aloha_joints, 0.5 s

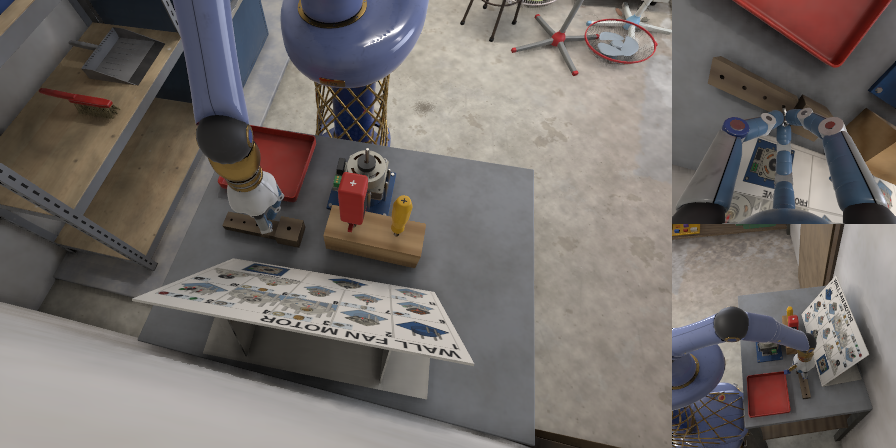R joints 15 50 18 94 -22 40 -75, 564 -23 64, 0 -1 -100, 2 100 -1, 5, tips 0 -9 146, 10 5 146, -10 6 146. Torso joints 594. Base. Camera 830 219 688, -41 -14 -90, -23 97 -5
[0.267, 0.877, 0.315, 1.633, -0.391, 0.691, -1.302, 0.04, 0.000, -0.009, 0.146, 0.010, 0.005, 0.146, -0.010, 0.006, 0.146, 0.594, 0.000, 0.000, 0.000]

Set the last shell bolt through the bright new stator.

[0.275, 0.846, 0.326, 1.643, -0.383, 0.715, -1.308, 0.00, 0.000, -0.006, 0.145, 0.005, 0.004, 0.144, -0.005, 0.003, 0.144, 0.594, 0.000, 0.000, 0.000]
